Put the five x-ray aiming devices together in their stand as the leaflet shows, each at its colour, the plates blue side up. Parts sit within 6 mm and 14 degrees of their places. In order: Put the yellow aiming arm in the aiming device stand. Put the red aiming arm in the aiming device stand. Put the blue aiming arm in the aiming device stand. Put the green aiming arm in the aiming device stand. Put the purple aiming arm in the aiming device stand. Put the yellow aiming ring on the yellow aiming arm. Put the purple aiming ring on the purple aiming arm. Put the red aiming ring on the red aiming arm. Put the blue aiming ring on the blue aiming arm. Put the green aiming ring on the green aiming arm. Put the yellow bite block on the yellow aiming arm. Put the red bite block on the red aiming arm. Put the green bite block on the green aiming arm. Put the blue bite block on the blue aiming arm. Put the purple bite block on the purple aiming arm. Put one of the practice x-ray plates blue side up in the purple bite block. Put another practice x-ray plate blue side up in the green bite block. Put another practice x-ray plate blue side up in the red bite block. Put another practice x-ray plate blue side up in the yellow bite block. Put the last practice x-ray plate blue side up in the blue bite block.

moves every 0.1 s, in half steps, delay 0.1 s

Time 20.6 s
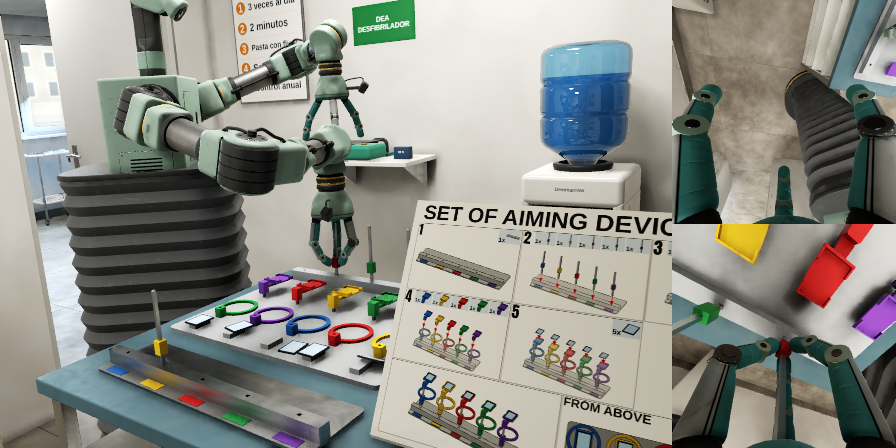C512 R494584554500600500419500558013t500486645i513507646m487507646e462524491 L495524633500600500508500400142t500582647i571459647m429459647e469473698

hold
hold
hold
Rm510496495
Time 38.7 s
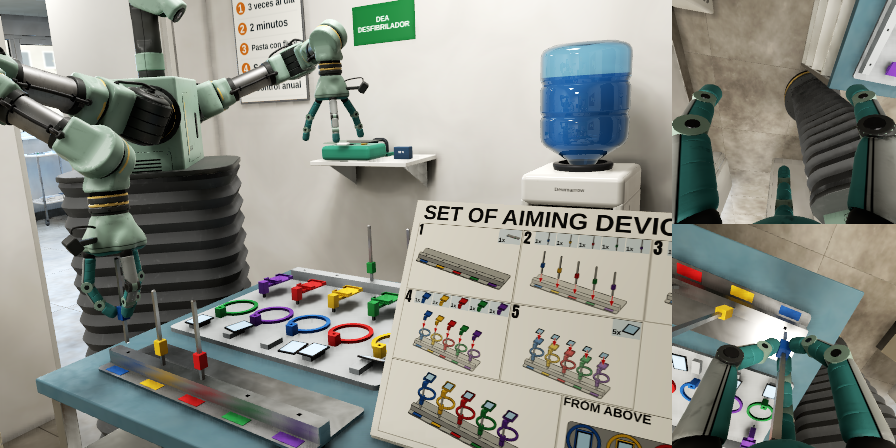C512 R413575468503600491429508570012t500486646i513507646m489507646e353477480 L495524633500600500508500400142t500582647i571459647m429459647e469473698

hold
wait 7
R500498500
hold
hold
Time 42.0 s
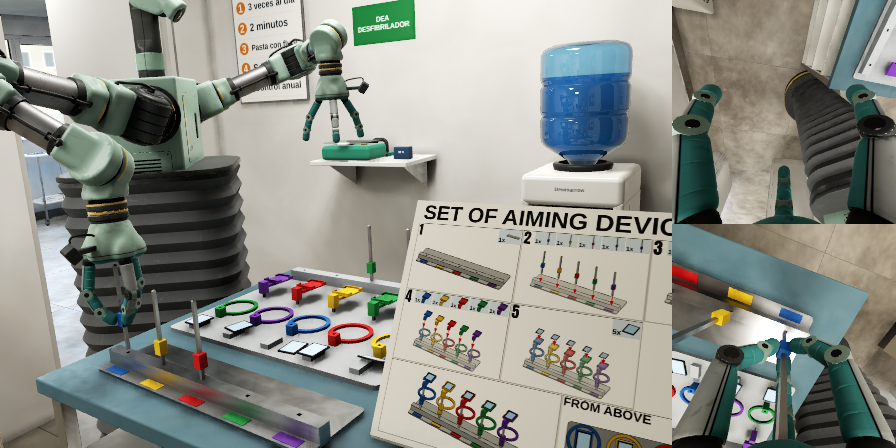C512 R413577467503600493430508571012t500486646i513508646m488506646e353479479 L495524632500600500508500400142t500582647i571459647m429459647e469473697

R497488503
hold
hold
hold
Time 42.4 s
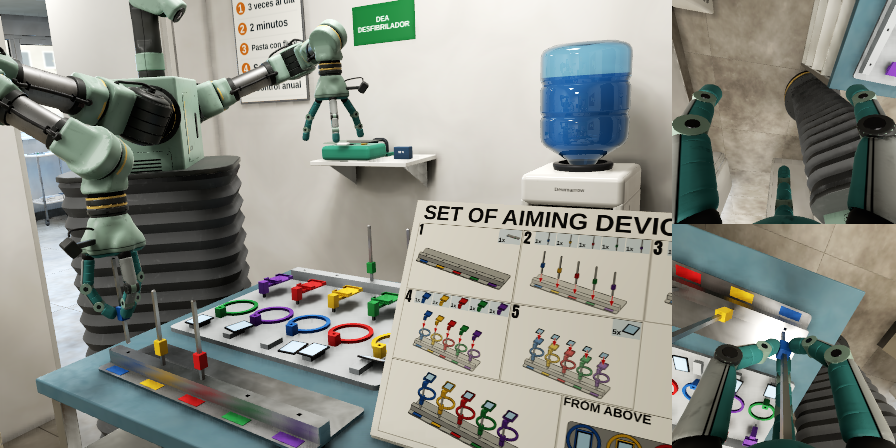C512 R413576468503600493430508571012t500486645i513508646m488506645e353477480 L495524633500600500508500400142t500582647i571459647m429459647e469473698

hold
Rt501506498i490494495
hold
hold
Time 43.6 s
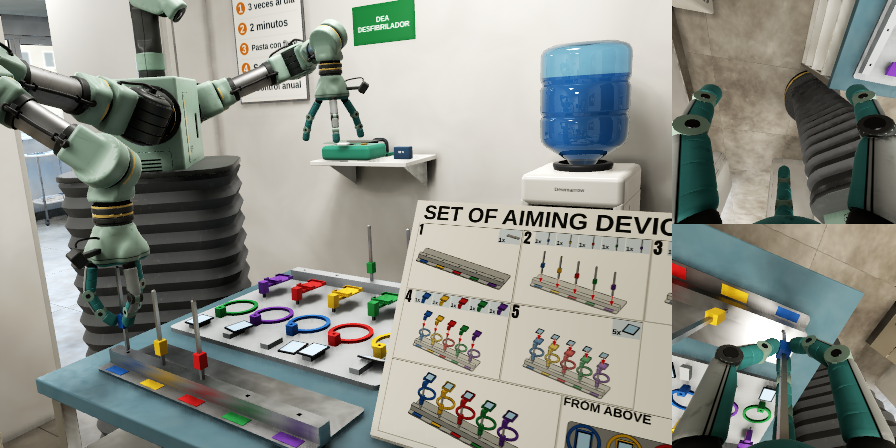C512 R413579467497600497428500570012t500486646i513508646m489506645e358478477 L495524633500600500508500400142t500582647i571459647m429459647e469473698

hold
hold
Rt501506497i490495495m508498497
hold
hold
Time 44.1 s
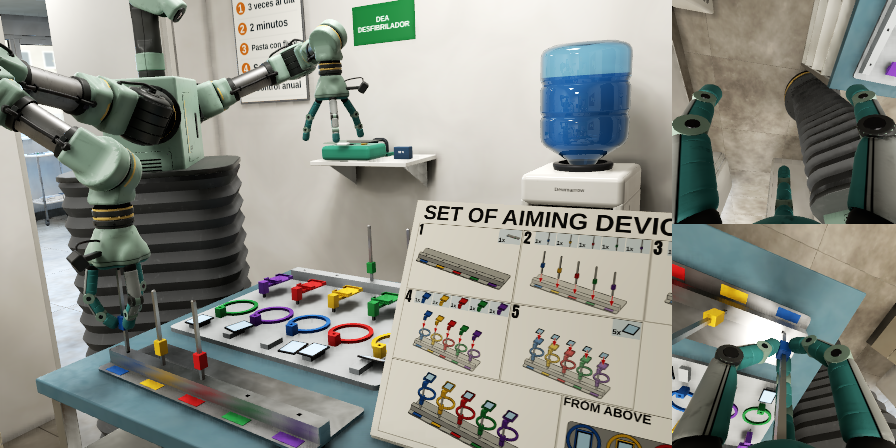C512 R413580467497600497428500570012t500487645i513508646m489506645e358479476 L495524633500600500508500400142t500582647i571459647m429459647e469473697

R497494503
R497484503
R497478503
R498474501t501506498i489494494m509497496
R497480503e493498504
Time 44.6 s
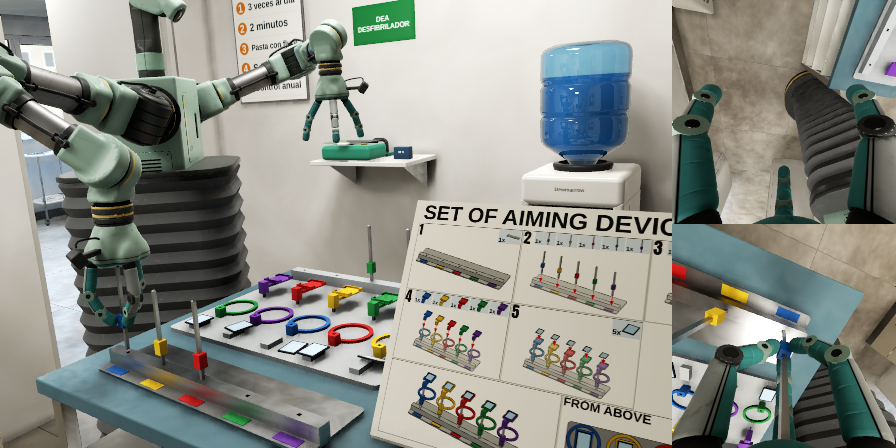C512 R413578467497600497428500570012t500487645i513508646m488507646e358477477 L495524632500600500508500400142t500582647i571459647m429459647e469473698

hold
hold
hold
hold
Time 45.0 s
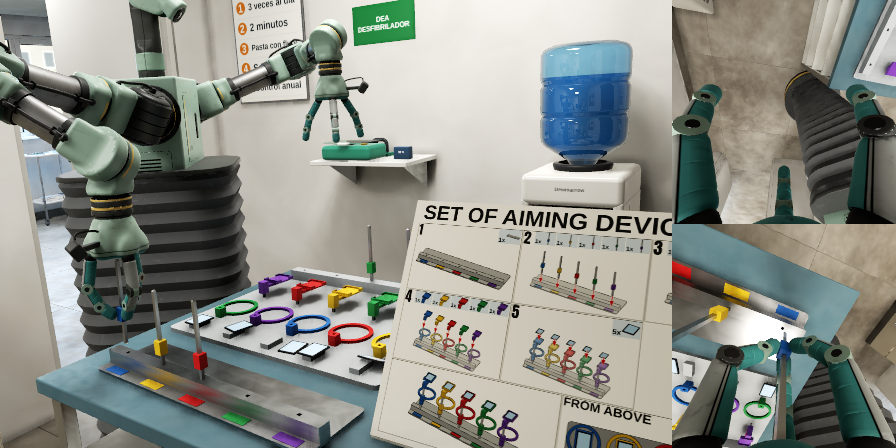C512 R413576468497600497428500570012t500487646i513508646m488506646e357477478 L495524633500600500508500400142t500582647i571459647m429459647e469473698

hold
hold
R498496501
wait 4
Rt501506497m510498496
hold
hold
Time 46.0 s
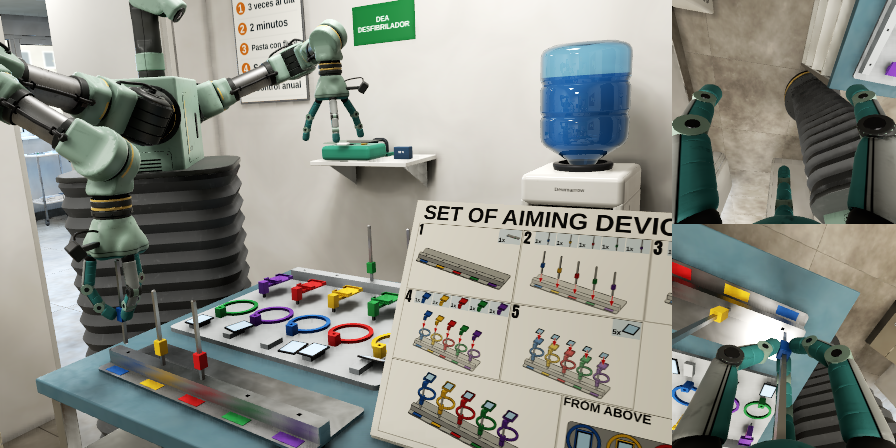C512 R413576467497600497428500570012t500487646i513508646m489507646e357477478 L495524633500600500508500400142t500582647i571459647m429459647e469473698

hold
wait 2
R498502501499502496500
R500508502498506491500
R498512501
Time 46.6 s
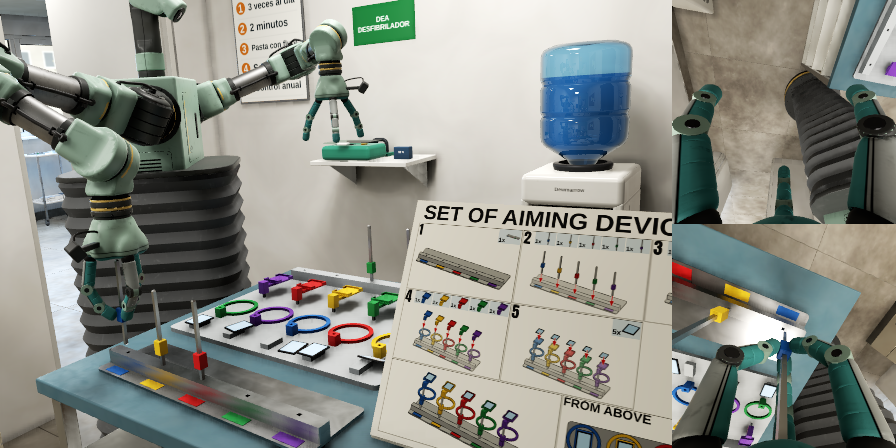C512 R413577467498600497429501570012t500487646i513508646m489507646e356477478 L495524633500600500508500400142t500582647i571459647m429459647e469473698

R498514501
R498516501
R498516501
R498510501
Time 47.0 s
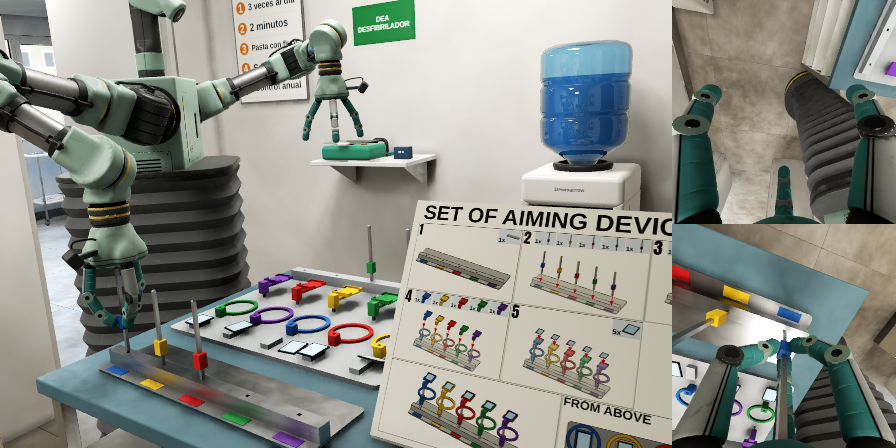C512 R413580467501600496430503572012t500487646i513508646m489507646e355480478 L495524633500600500508500400142t500582647i571459647m429459647e469473698

R498504501
hold
hold
hold
R498506501
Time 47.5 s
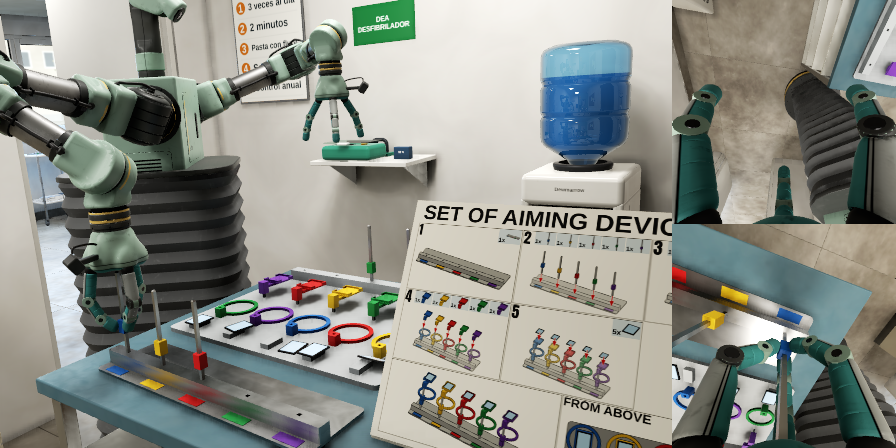C512 R413581467501600496430503571012t500487646i513508646m489507646e356480477 L495524633500600500508500400142t500582647i571459647m429459647e469473698

R500514502
R500518502
R498518501
R498512501
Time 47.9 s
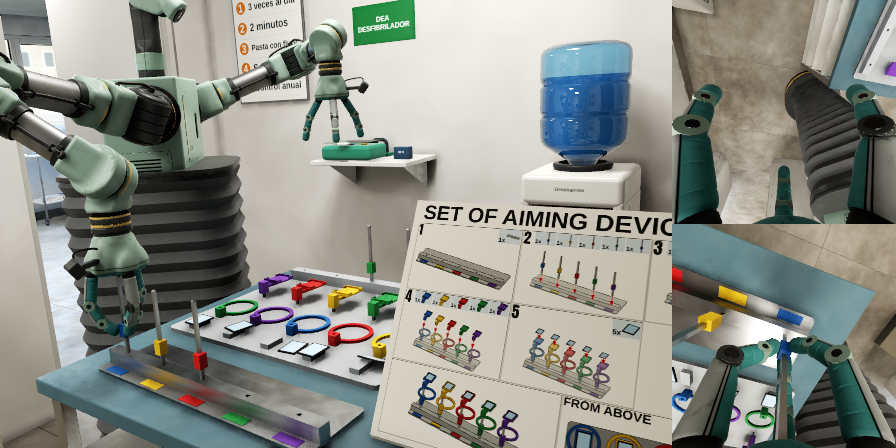C512 R413583467501600496430503571012t500487646i513508646m489507646e357482476 L495524633500600500508500400142t500582647i571459647m429459647e469473698

R498506501t501504498i492496496m507498497
Rt500501499i497499499m503499499
Rt500499500i501500500m499500500
Rt500498500i502501500m498501500
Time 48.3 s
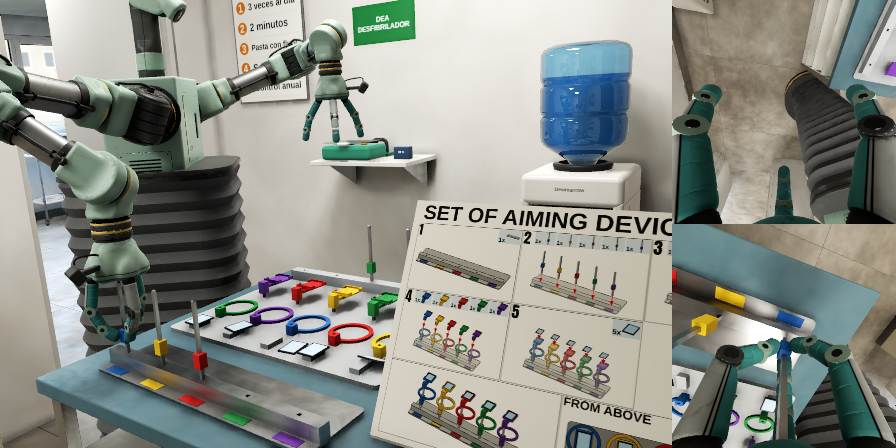C512 R413585467501600496430503571013t500486646i514508646m488507646e357483476 L495524633500600500508500400142t500582647i571459647m429459647e469473698

Rt500497500i502502500m497502500
Rt500496500i503502500m496503500
Rt500494500i504502500m494504500
Rt500494500
hold
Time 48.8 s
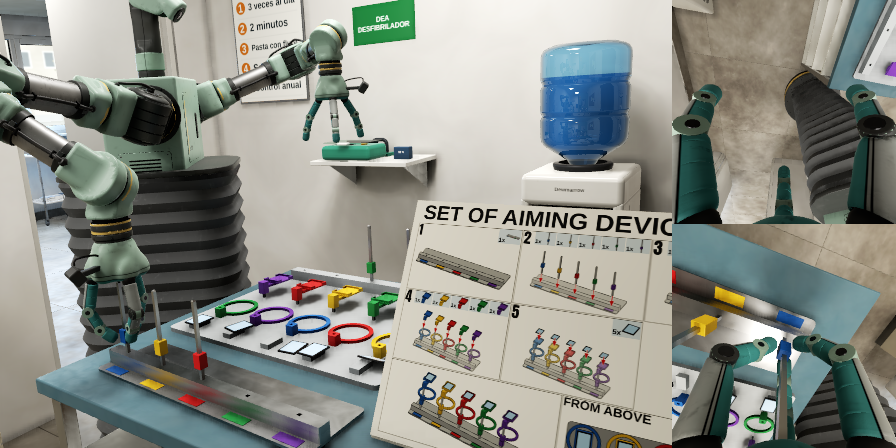C512 R413585467501600496430503571023t500481646i518511646m484510646e357483476 L495524632500600500508500400142t500582647i571459647m429459647e469473698

Rt500498501m498501501
hold
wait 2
R498476501t500499500i502501501m499500500
R498452501
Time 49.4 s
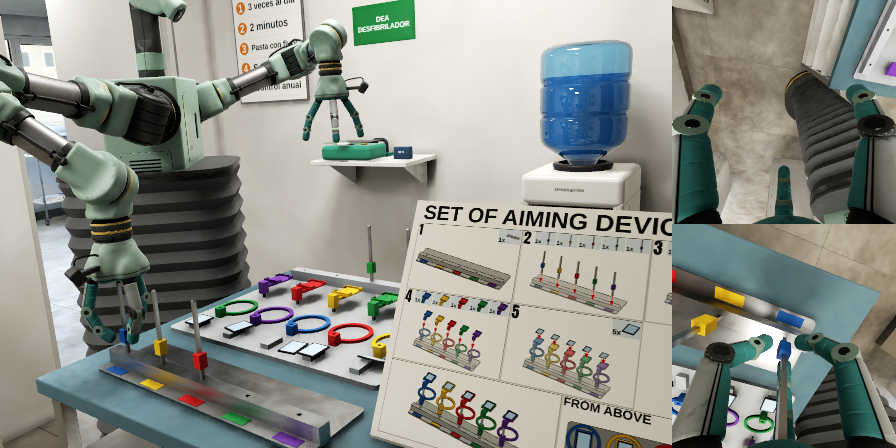C512 R413585467501600496430503571030t500477647i520511646m480512647e357482476 L495524633500600500508500400142t500582647i571459647m429459647e469473698

R498416501i501501500
R497390503t500499500e477444533
R499374504e471438540
R504372507
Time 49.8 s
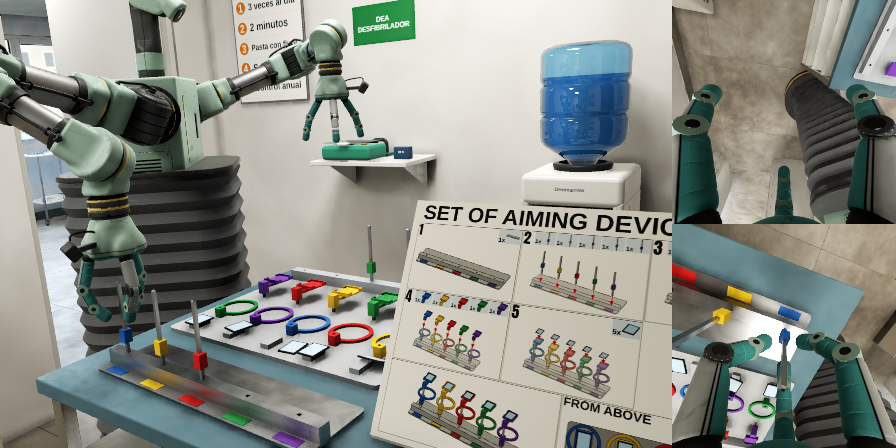C512 R413574467501600496430504572032t500476647i521512647m479512647e354476480 L495524632500600500508500400142t500582647i571459647m429459647e469473698

R529394524500498500500
R559422546
R585458564502496500500
R598482576502494500500
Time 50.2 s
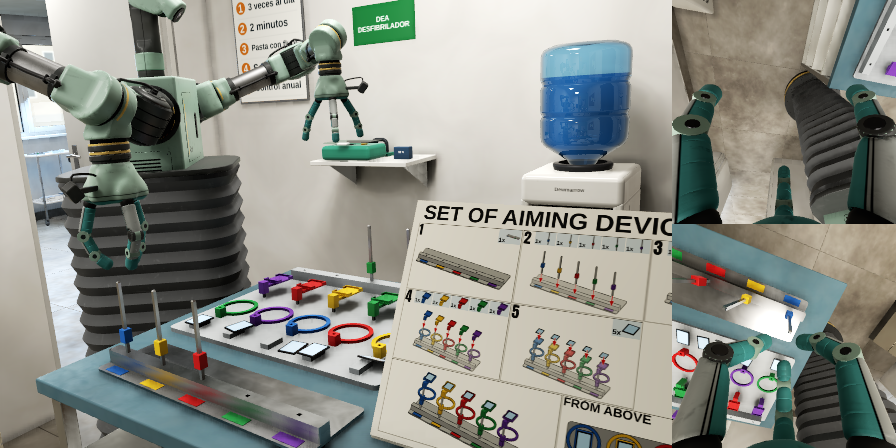C512 R417555470501600496430504571032t500475647i521512646m479512647e353467484 L495524633500600500508500400142t500582647i571459647m429459647e469473698

R602496579502494500500e599526440
R603500581502494499500e608538438
R601500581502496499500e618548441
R601498581502494499500e629558446
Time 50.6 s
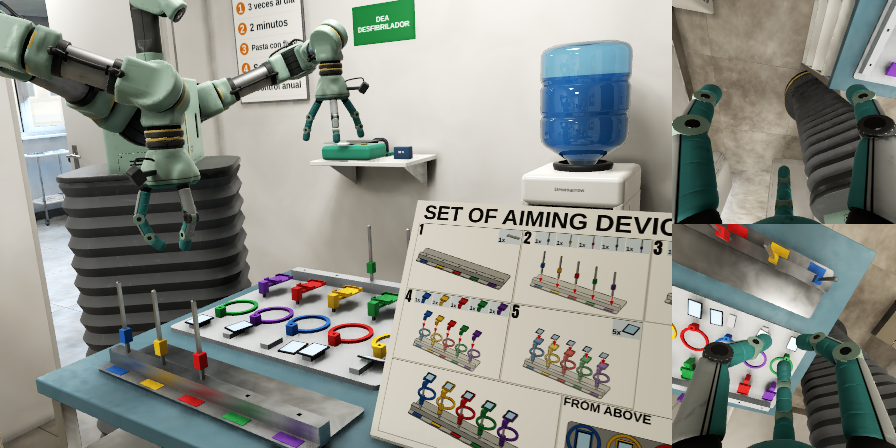C512 R435553483500600496427503569032t500475647i521512646m479512647e369469475 L495524632500600500508500400142t500582647i571459647m429459647e469473697

R601498581
R604500580500494500500
R600500579500494500500
R597500576
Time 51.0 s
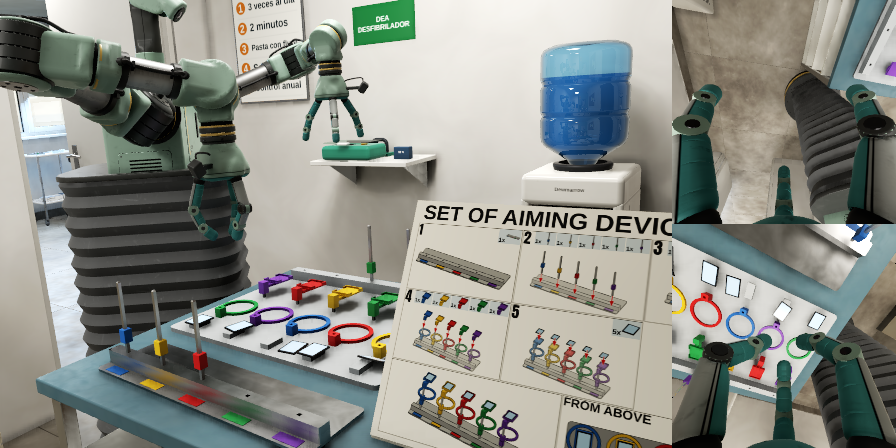C512 R453553497500600497425502566032t500475647i521512646m479512647e392480466 L495524633500600500508500400142t500582647i571459647m429459647e469473698

R591500572502496499500
R586500569e649674523
R585500571504496499500e644632542
R592496577e642570552
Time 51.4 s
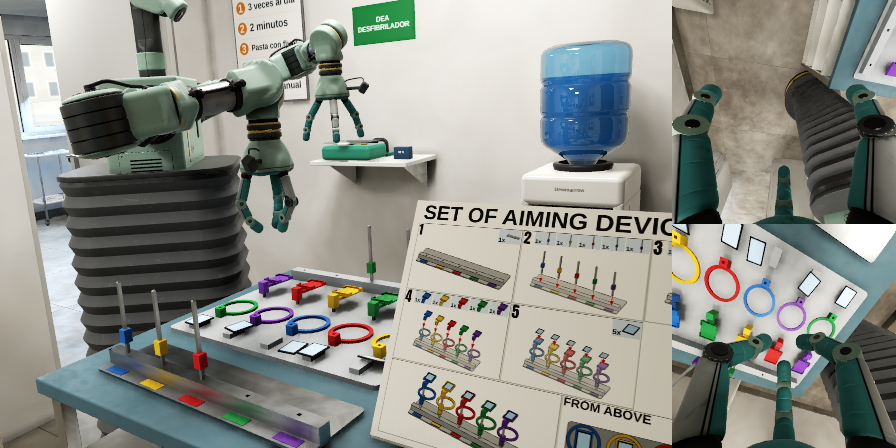C512 R470554509500600498423502564032t500475647i521512646m479512647e418508465 L495524632500600500508500400142t500582647i571459647m429459647e469473698

R599496582500494500500e640526560
R603496583500494500500e630500564
R603498581500494500500e618486564
R602498579500494500500e609476568
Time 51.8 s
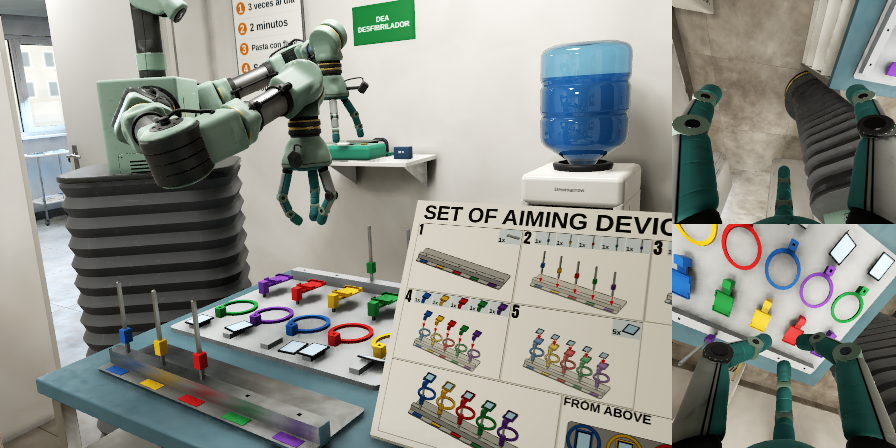C512 R490554525500600499421500562032t500475647i521512646m479512647e447515477 L495524633500600500508500400142t500582647i571459647m429459647e469473698

R597500574500494498500e598476570
R588500569e586482569
R572508557500496498500e564500557
R549516541
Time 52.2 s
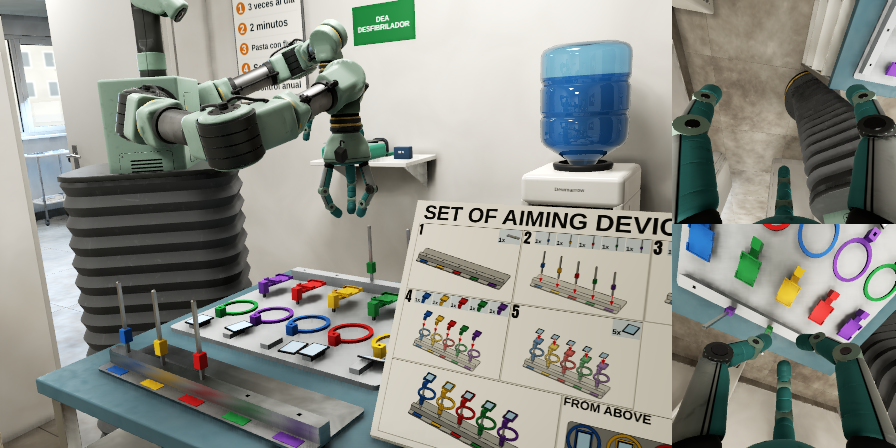C512 R505554536499600499419500559032t500475647i521512646m479512647e459512486 L495524633500600500508500400142t500582647i571459647m429459647e469473698

R527520523
hold
hold
hold
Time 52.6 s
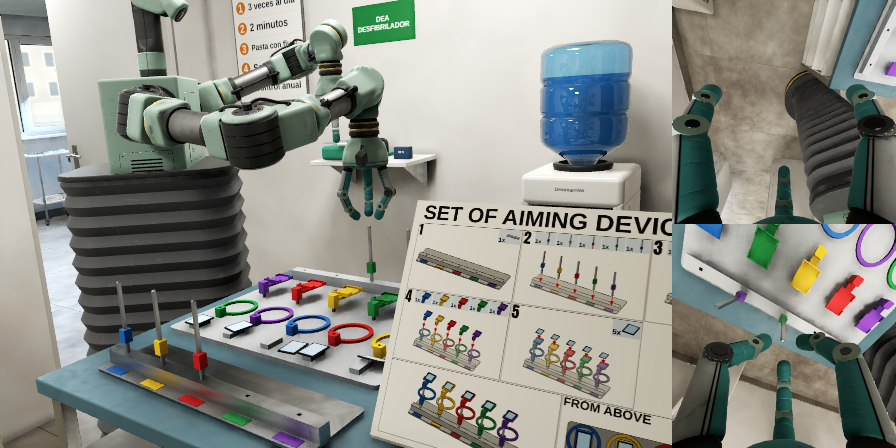C512 R512557541500600499419500558032t500475647i521512646m479512647e465514491 L495524633500600500508500400142t500582647i571459647m429459647e469473698

hold
hold
hold
hold
hold
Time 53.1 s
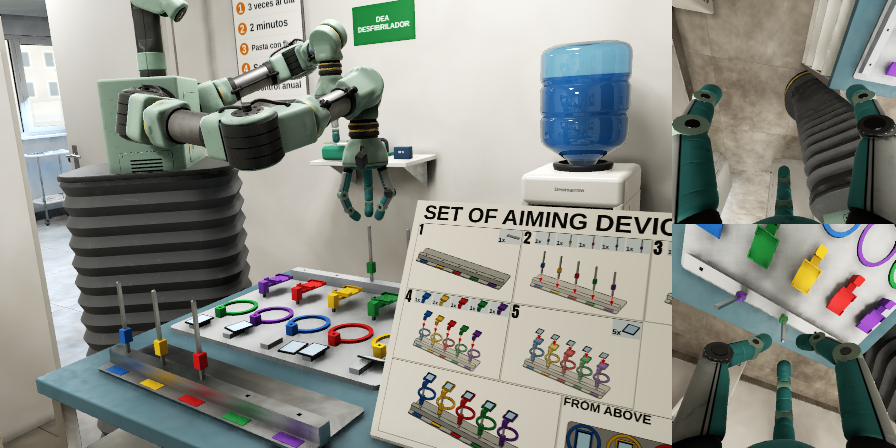C512 R512557541500600500419500558032t500475647i521512646m479512647e465514491 L495524633500600500508500400142t500582647i571459647m429459647e469473698

R498518501t500504500i497498500m503498500
R498542500500502500500t500504499i497498499m504498499
R498578500t500503500i498498500m503499500
R498598500t500503499i497498499m504498499
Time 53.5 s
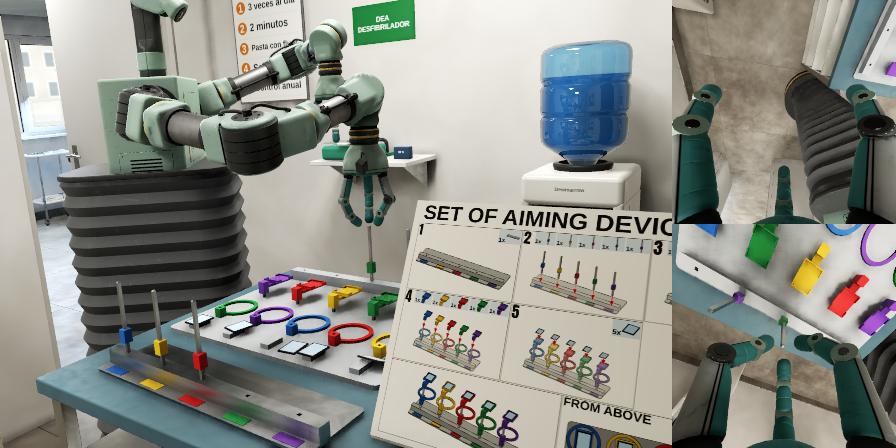C512 R512564541500600500419500559026t500479646i518511646m482510646e464518491 L495524633500600500508500400142t500582647i571459647m429459647e469473698

R498602501t500506498i494496498m507496497
R498588501t500500501i500500501m499500500
R497566503t500498501
R497546503
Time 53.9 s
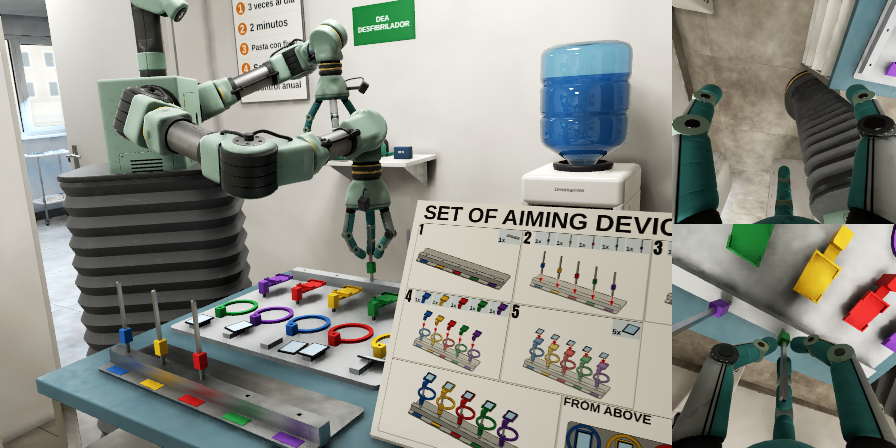C512 R513579541500600500419500559020t500481646i516509646m485509645e462525492 L495524632500600500508500400142t500582647i571459647m429459647e469473698

R498524501
hold
hold
Rt500505500i496498500m503498501
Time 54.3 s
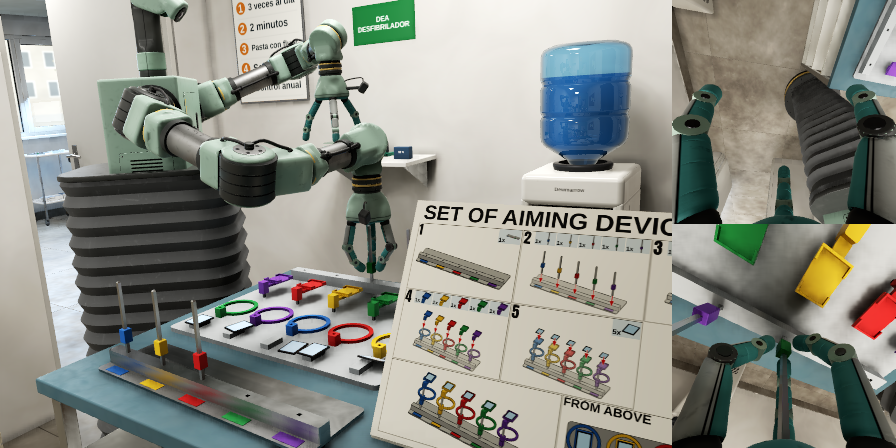C512 R513584541500600500419500559025t500480647i518510647m482510646e462529492 L495524633500600500508500400142t500582647i571459647m429459647e469473698

Ri495497500m504498500
Rt500505500m505498500
R497498503t500502499i497498498m503498498
Rt500505497i493496496m507496496
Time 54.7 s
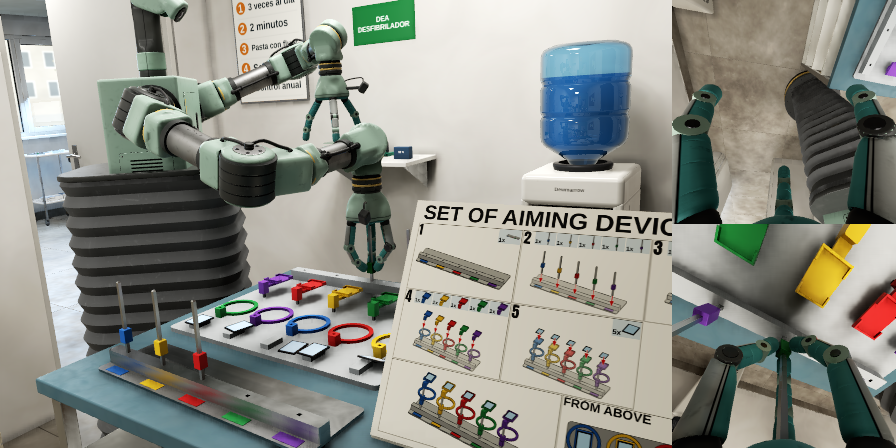C512 R513584541500600500419500559016t500485647i514508647m486508647e461529492 L495524633500600500508500400142t500582647i571459647m429459647e469473698

Rt500508496i489494494m510494494
Rm511495495
R498496501
hold
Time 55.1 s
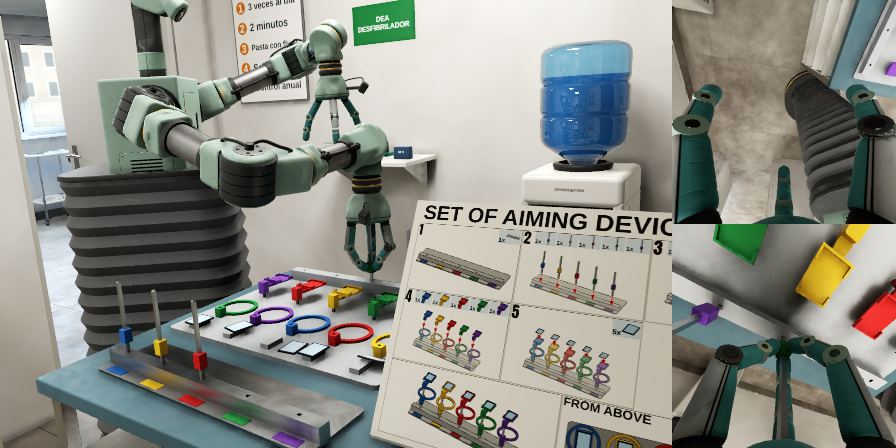C512 R512584541500600500419500559012t500487645i512506646m487507646e461529492 L495524633500600500508500400142t500582647i571459647m429459647e469473698

Rm510495495
R498492501i490496495
R498474501
R496452499
R493420488
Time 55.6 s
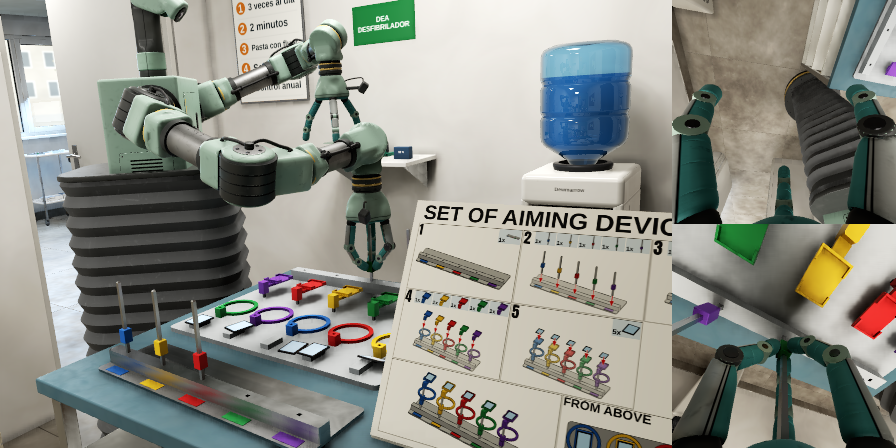C512 R512582541500600500419500559012t500487645i512506646m487507646e462527492 L495524633500600500508500400142t500582647i571459647m429459647e469473698

R486404472
R472424439
R459460407
R449490384
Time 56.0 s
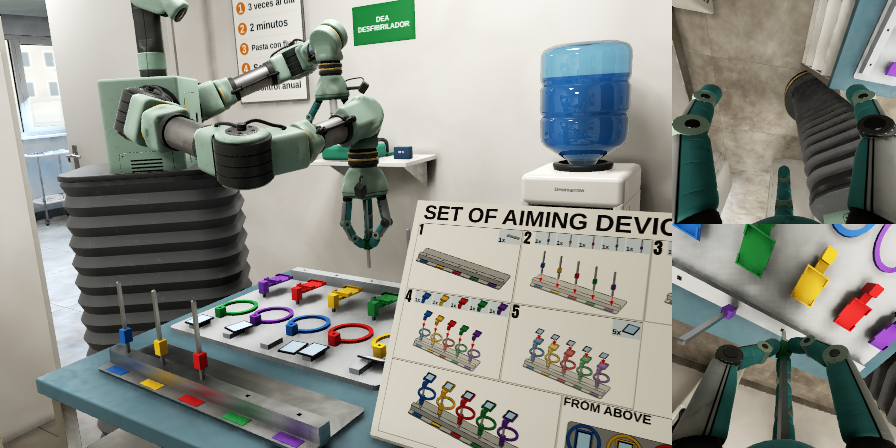C512 R511570536500600500419500559012t500487645i512506646m487507646e460520488 L495524633500600500508500400142t500582647i571459647m429459647e469473698

R449502376
R447506375
R448508378
R448506378500500500500
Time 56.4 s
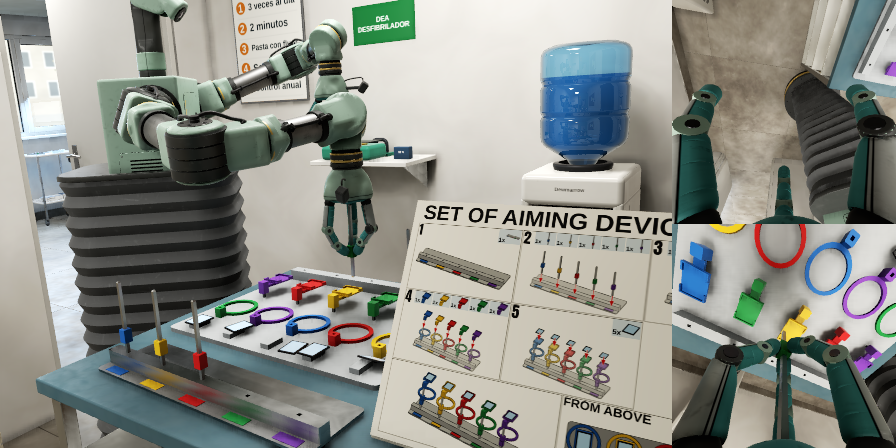C512 R502569515500600500419500559012t500487645i512506646m487507646e444516476 L495524632500600500508500400142t500582647i571459647m429459647e469473698

R448506378
R448504378i489497495
R446506377
R448506378
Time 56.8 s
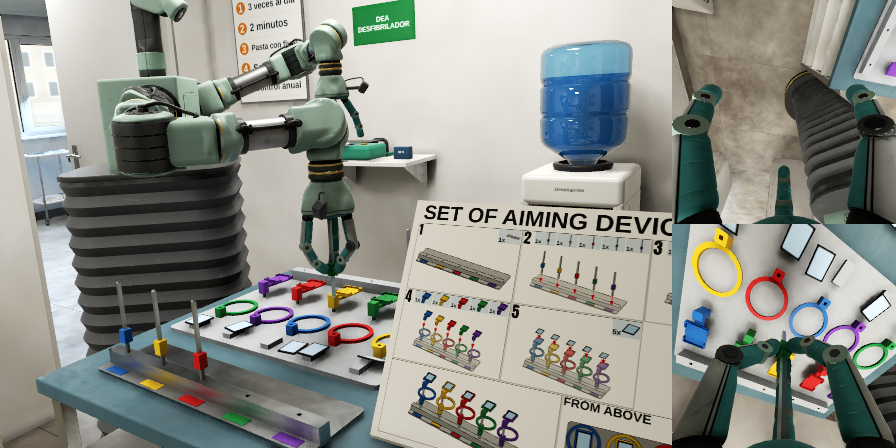C512 R494571493500600500419500559012t500487645i512506646m487507646e428511468 L495524633500600500508500400142t500582647i571459647m429459647e469473698

R447506375
R448504378
R446504377
R448506378
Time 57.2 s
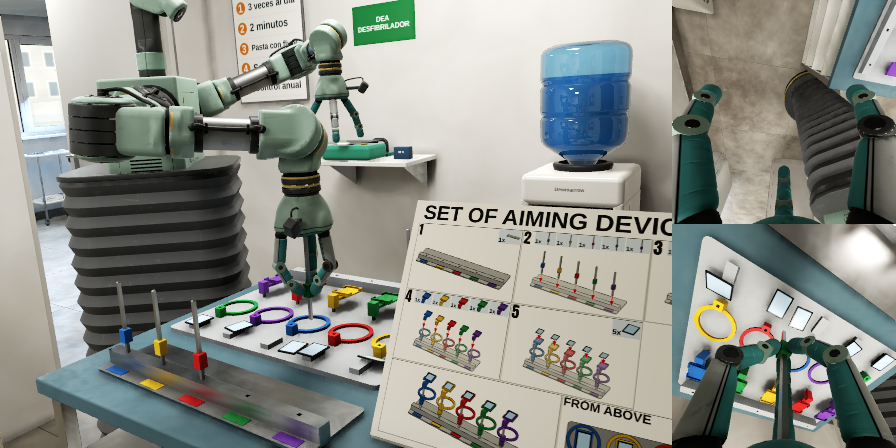C512 R485573472500600500419500559012t500487645i512507646m487507646e415505464 L495524632500600500508500400142t500582647i571459647m429459647e469473698

R446506377
R448506378
R448504378
R452504387498498500500
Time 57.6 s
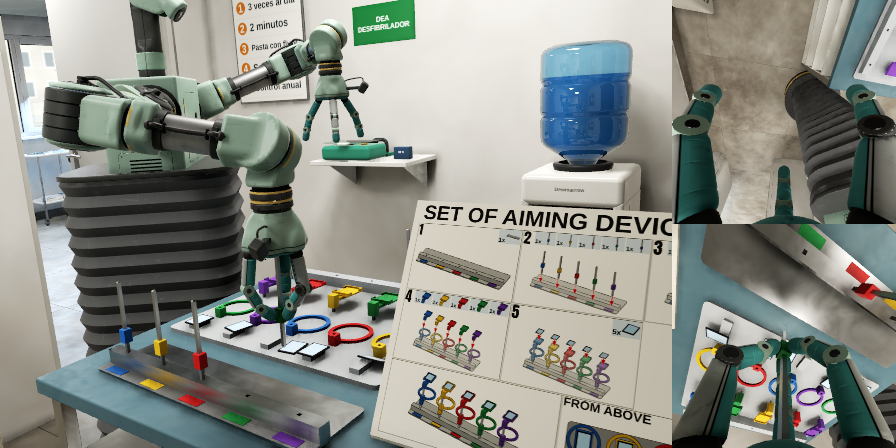C512 R475574447500600500419500559012t500487645i512507646m487507646e407500463 L495524633500600500508500400142t500582647i571459647m429459647e469473698

R457504401m511496495
R466502423
R473502444
R485500469
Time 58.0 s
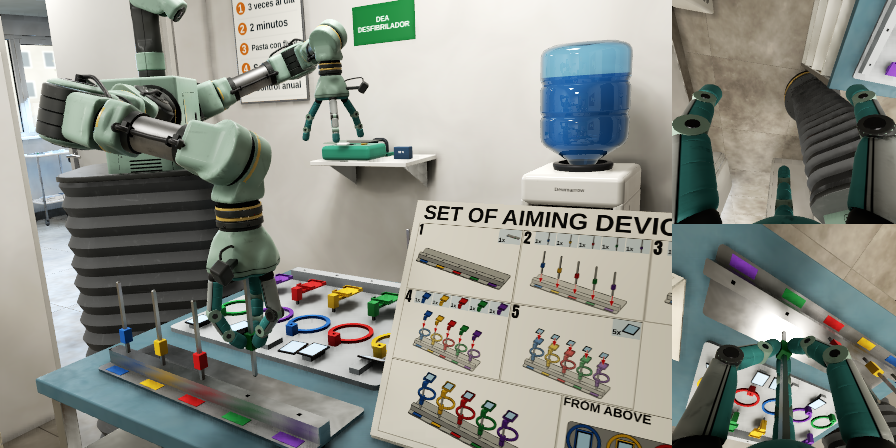C512 R469576431500600500419500558011t500487645i512507646m487507646e407500463 L495524632500600500508500400142t500582647i571459647m429459647e469473698

hold
hold
hold
hold
hold
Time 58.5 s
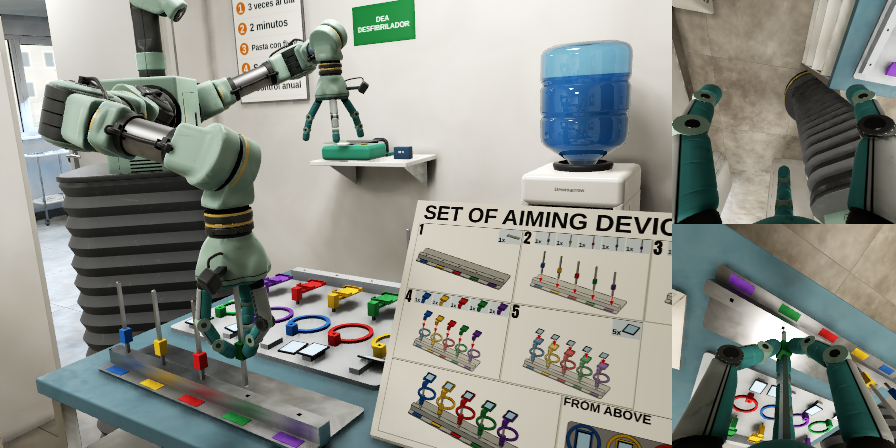C512 R467576427500600500419500558011t500487645i512507646m487507646e408500463 L495524633500600500508500400142t500582647i571459647m429459647e469473698

hold
R498502501t500505498m512496494
R500506500502502500500
R500512500
R500514502
R498516501
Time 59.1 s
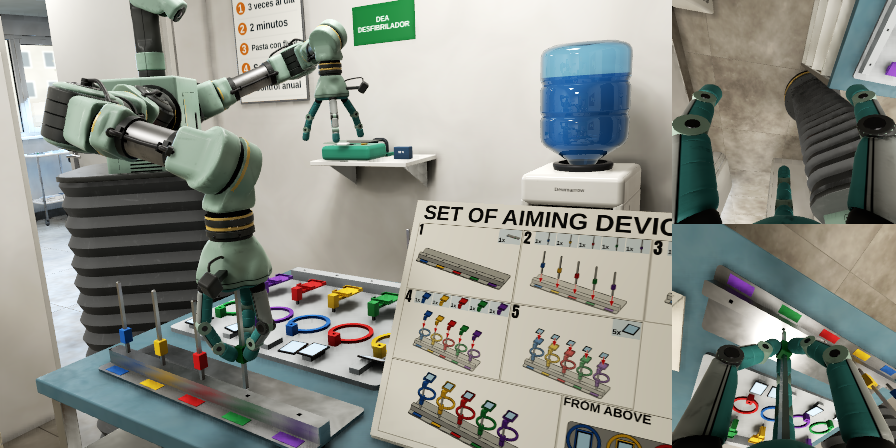C512 R467578427500600501419499559011t500487645i512507646m487507646e409502463 L495524633500600500508500400142t500582647i571459647m429459647e469473698

R497516503
hold
hold
hold
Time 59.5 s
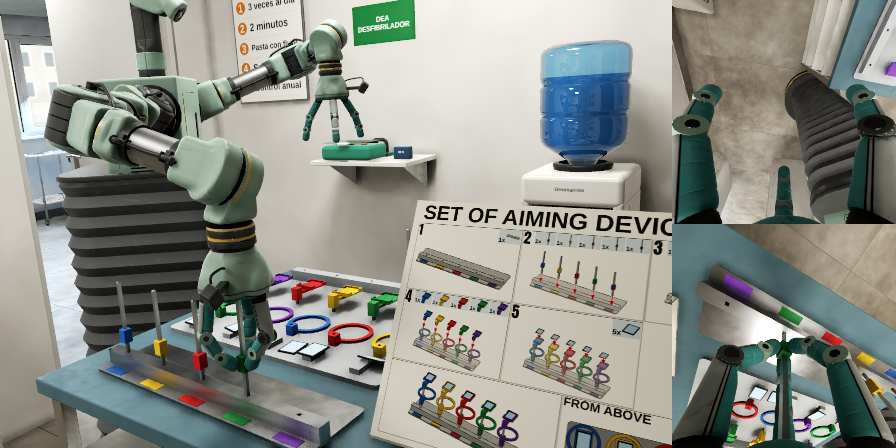C512 R467581427500600501419499559011t500487645i512507646m487507646e410502463 L495524632500600500508500400142t500582647i571459647m429459647e469473698

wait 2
R498506501
R498514501
R498520501
R498518501
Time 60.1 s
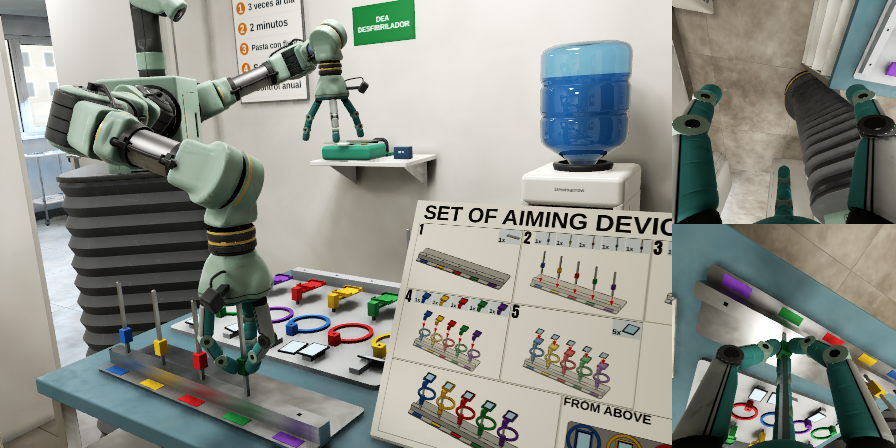C512 R467582427500600501419499559011t500487645i512507646m487507646e410503464 L495524633500600500508500400142t500582647i571459647m429459647e469473698

R497512503
Rt500503498i491497496m510497495
Rt500501500i497499499m503499499
Rt500499500i501500500m499500500
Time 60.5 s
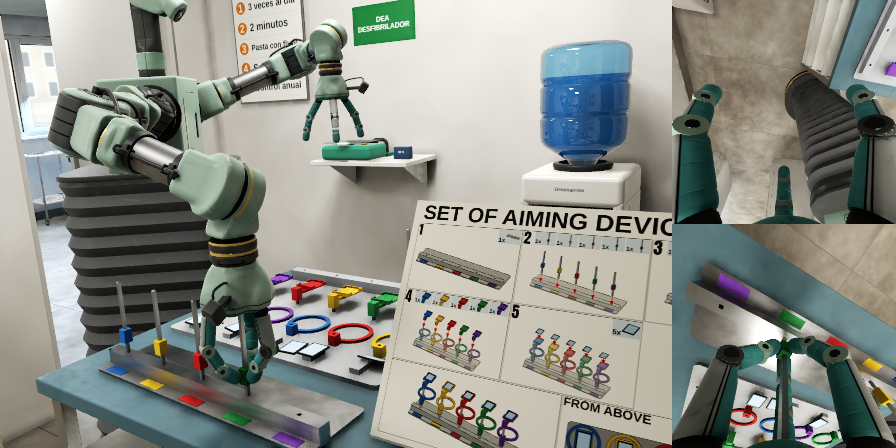C512 R467585427500600501419499559012t500487645i512507646m487507646e411504464 L495524633500600500508500400142t500582647i571459647m429459647e469473698

Rt500498500i502501500m498501500
R498498501t500497500i503502500m497502500
Rt500496500i503502500m497502500
Rt500493500i505503500m495503500
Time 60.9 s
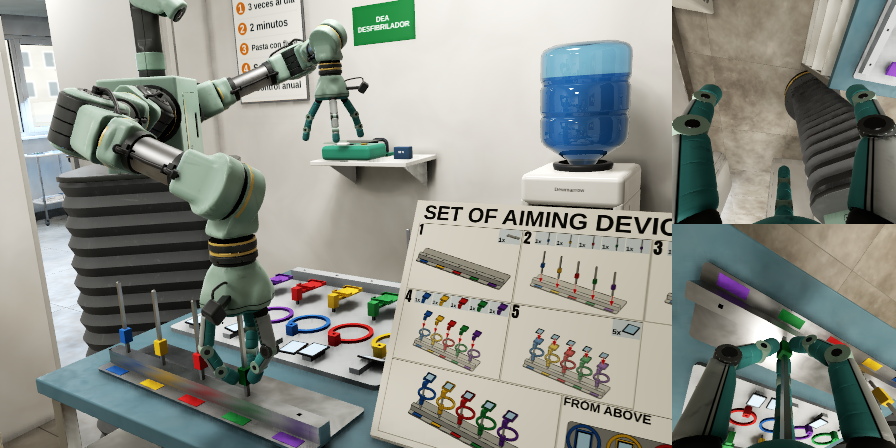C512 R467585427500600501419499559018t500484646i515508646m484509646e411504464 L495524633500600500508500400142t500582647i571459647m429459647e469473698

Ri504503500m497502500
Rt500496501
Rt500498501m499501501
hold
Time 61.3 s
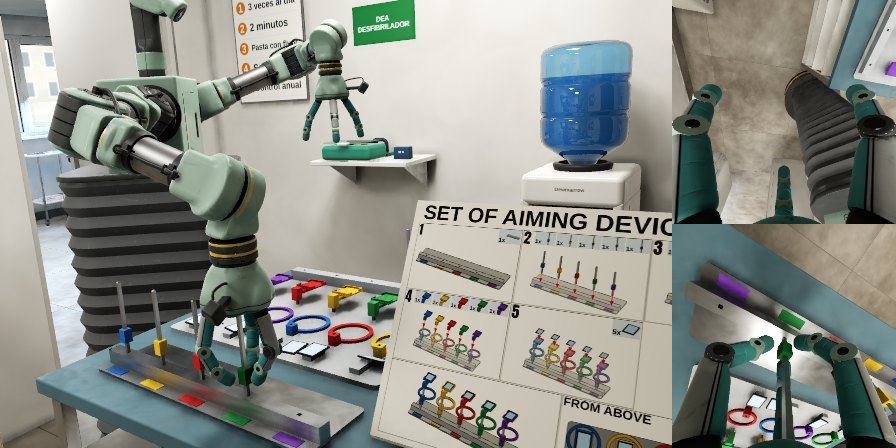C512 R467585427500600501419499559028t500478646i519511646m481511646e411504464 L495524633500600500508500400142t500582647i571459647m429459647e469473698

hold
R498476501
R498450501
R498414501
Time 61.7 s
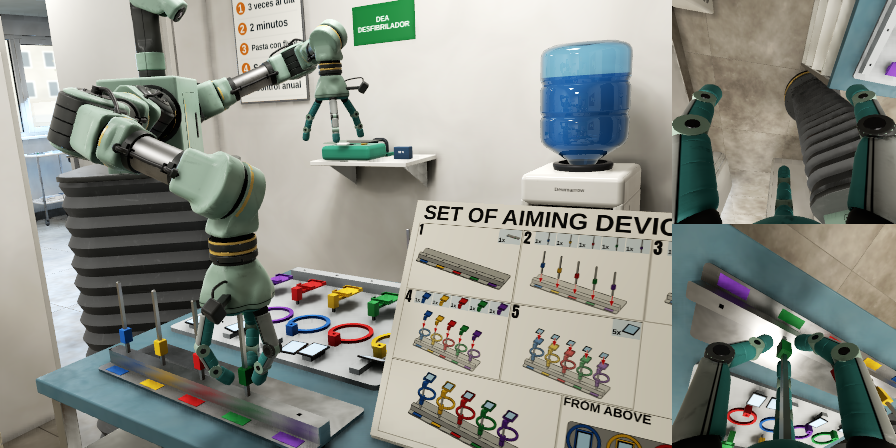C512 R467583427500600501419499559029t500477647i520511646m480511647e411504464 L495524632500600500508500400142t500582647i571459647m429459647e469473698

R497392503
R497384503
R495392503
R497414503
